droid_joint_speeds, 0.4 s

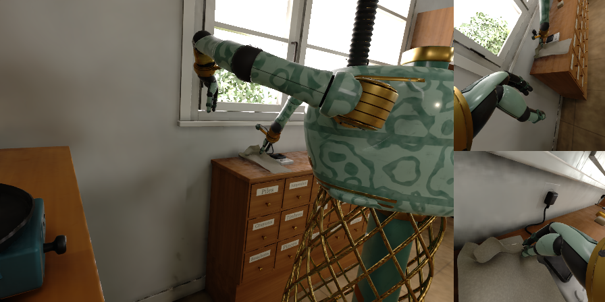R joints 137 70 -27 77 37 24 -4, 291 -622 802, 45 -13 -88, -26 -96 0, 0, tips 11 37 105, 21 45 106, 1 42 107. L joints 105 -6 101 42 114 77 146, 432 -104 1035, 0 1 -100, -9 100 1, 46, tips 13 -9 105, 17 -69 105, 3 -69 105. Torso joints 647. Camera 217 682 1088, 19 -96 -22, -98 -21 7

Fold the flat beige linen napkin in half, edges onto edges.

[0.05, -0.01, -0.06, 0.03, -0.01, -0.01, 0.02, 1.00, 0.000, 0.000, 0.000, 0.000, 0.000, 0.000, 0.000, 0.000, 0.000, 0.00, 0.00, 0.00, 0.00, 0.00, 0.00, 0.00, 0.43, 0.000, 0.000, 0.000, 0.000, 0.000, 0.000, 0.000, 0.000, 0.000, 0.000]
